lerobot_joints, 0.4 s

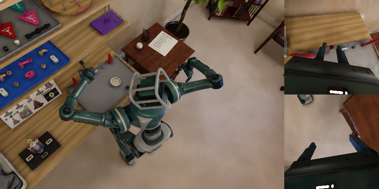R joints 44 137 -68 126 111 -62 90, 169 -518 74, 0 0 -100, 99 -17 0, 110. L joints 111 57 -105 115 -115 59 57, 551 214 164, 69 -12 -71, -17 -98 0, 34. Torso joints 221. Base. Camera -331 508 1553, 31 -36 -88, -54 -83 15
{"right_j1.pos": 43.5, "right_j2.pos": 137.2, "right_j3.pos": -67.7, "right_j4.pos": 125.9, "right_j5.pos": 111.1, "right_j6.pos": -61.8, "right_j7.pos": 90.0, "right_grip.pos": 100, "left_j1.pos": 111.0, "left_j2.pos": 57.0, "left_j3.pos": -104.6, "left_j4.pos": 115.2, "left_j5.pos": -114.8, "left_j6.pos": 59.5, "left_j7.pos": 57.4, "left_grip.pos": 31, "t1.pos": 220.6, "forward.pos": 0.0, "left.pos": 0.0, "turn_left.pos": 0.0}

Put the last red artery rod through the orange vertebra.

{"right_j1.pos": 43.5, "right_j2.pos": 137.3, "right_j3.pos": -67.7, "right_j4.pos": 125.9, "right_j5.pos": 111.1, "right_j6.pos": -61.8, "right_j7.pos": 90.0, "right_grip.pos": 100, "left_j1.pos": 109.8, "left_j2.pos": 56.0, "left_j3.pos": -104.8, "left_j4.pos": 113.7, "left_j5.pos": -115.9, "left_j6.pos": 58.4, "left_j7.pos": 57.6, "left_grip.pos": 31, "t1.pos": 220.6, "forward.pos": -0.1, "left.pos": 0.1, "turn_left.pos": 0.0}
